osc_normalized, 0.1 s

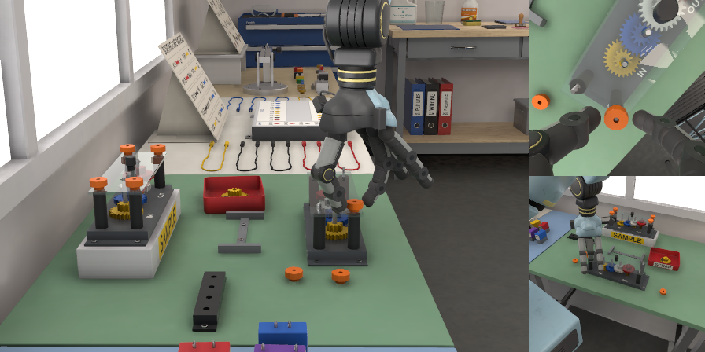R 497 181 106, 0 0 -100, -66 -75 0, 34, tips 0 -30 176, 30 125 157, 0 28 178, -30 125 157. Base. Camera 284 1317 462, 29 -92 -27, -95 -30 -1

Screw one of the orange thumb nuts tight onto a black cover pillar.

[-0.002, 0.000, -0.003, 0.000, 0.000, 0.000, 0.65, 0.000, 0.000, 0.000, 0.000, 0.000, 0.000, 0.000, 0.000, 0.000, 0.000, 0.000, 0.000, 0.000, 0.000, 0.000]
